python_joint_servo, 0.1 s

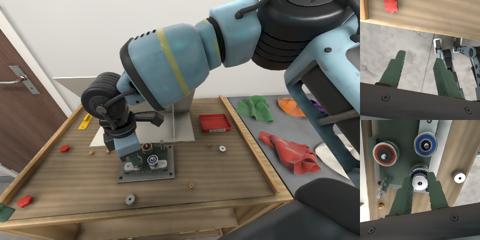R joints 150 4 -117 96 -58 66 160, 448 28 954, 0 0 -100, -99 -14 0, 23. L joints 123 65 -74 130 104 -104 47, 380 283 1003, 0 0 -100, -33 -95 0, 45. Torso joints 380. Base. Camera 204 -28 1289, 71 -25 -66, -33 -94 0
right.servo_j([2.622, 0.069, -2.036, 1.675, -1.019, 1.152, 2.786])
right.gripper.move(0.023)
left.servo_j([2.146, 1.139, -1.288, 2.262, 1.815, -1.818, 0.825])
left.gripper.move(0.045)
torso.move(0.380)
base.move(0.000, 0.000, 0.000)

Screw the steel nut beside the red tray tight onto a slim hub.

right.servo_j([2.621, 0.066, -2.034, 1.669, -1.016, 1.165, 2.775])
right.gripper.move(0.034)
